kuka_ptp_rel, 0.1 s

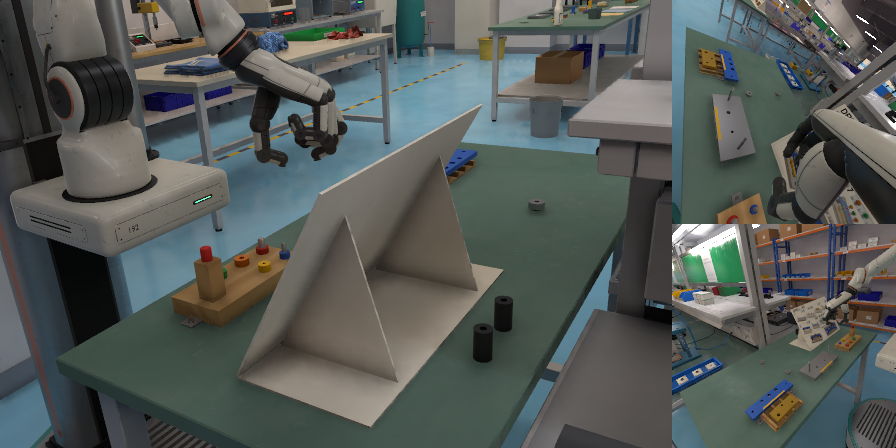R joints 0 -15 141 37 41 -93, 441 110 175, 1 0 -100, 69 72 1, 23, tips 23 32 157, 25 91 157, 9 61 106, -14 57 94, -31 55 85. Torso joints 505. Base. Camera 1080 -645 465, -57 73 -37, 81 59 -7

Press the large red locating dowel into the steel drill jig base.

PTP_REL {A1 1.56, A2 1.45, A3 0.05, A4 0.31, A5 2.98, A6 -6.89}
GRIP(13.4)
SET_thumb({thumb_x 0.2, thumb_y 1.2, thumb_z 0.3})
